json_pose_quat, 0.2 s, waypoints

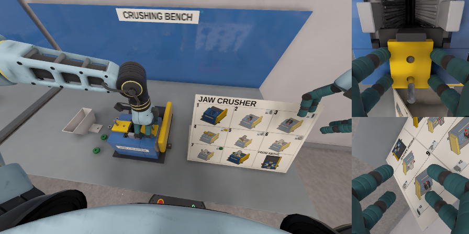R 331 -332 314, 0 -1 -100, 87 49 0, 36, tips 19 -26 131, 19 26 131, -19 26 131, -19 -26 131. L 358 132 154, 0 0 -100, 100 -5 0, 42, tips 18 29 130, 19 -29 130, -19 -29 130, -19 29 131. Camera 126 6 546, 60 5 -79, 9 -100 0
{"right": {"position": [0.331, -0.332, 0.314], "rotation": [0.002, 0.503, 0.864, -0.003], "gripper": 0.036, "thumb": [0.019, -0.026, 0.131], "index": [0.019, 0.026, 0.131], "middle": [-0.019, 0.026, 0.131], "ring": [-0.019, -0.026, 0.131]}, "left": {"position": [0.358, 0.132, 0.154], "rotation": [0.000, 0.726, 0.688, 0.001], "gripper": 0.042, "thumb": [0.018, 0.029, 0.130], "index": [0.019, -0.029, 0.130], "middle": [-0.019, -0.029, 0.130], "ring": [-0.019, 0.029, 0.131]}}

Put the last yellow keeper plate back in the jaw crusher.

{"right": {"position": [0.331, -0.333, 0.314], "gripper": 0.037, "thumb": [0.019, -0.026, 0.132]}, "left": {"position": [0.358, 0.132, 0.155], "rotation": [-0.001, 0.726, 0.687, 0.001], "gripper": 0.027, "thumb": [0.018, 0.017, 0.128], "index": [0.019, -0.009, 0.125], "middle": [-0.019, -0.008, 0.125], "ring": [-0.019, 0.008, 0.125]}}
